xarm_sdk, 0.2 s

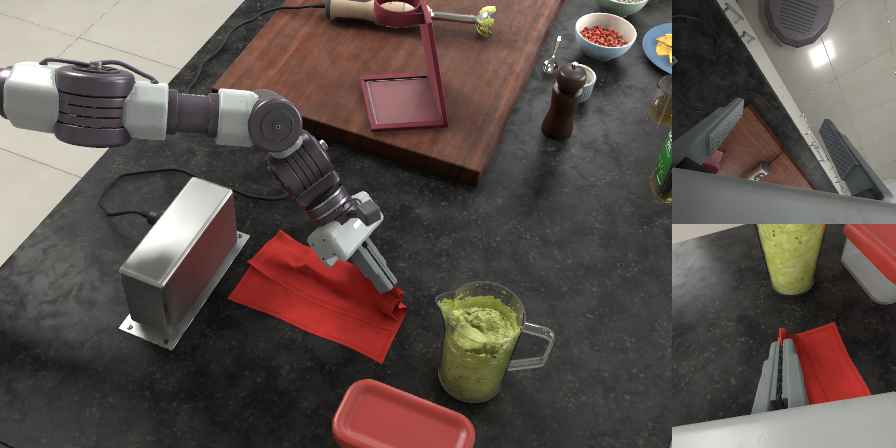R 695 -654 43, 39 -64 -66, -79 -60 11, 2. L 446 -13 318, 0 0 -100, 0 100 0, 104. Camera 325 -1323 1025, 26 62 -74, 93 -36 2
right.set_servo_cartesian([695.4, -653.9, 42.8, 170.4, -47.9, -45.8])
right.set_gripper_position(16)
left.set_servo_cartesian([445.9, -13.3, 317.5, 179.9, 0.0, -180.0])
left.set_gripper_position(850)

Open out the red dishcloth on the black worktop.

right.set_servo_cartesian([713.9, -642.7, 19.9, 166.0, -46.7, -34.1])
right.set_gripper_position(230)
left.set_servo_cartesian([446.3, -13.6, 317.3, 180.0, 0.0, -180.0])
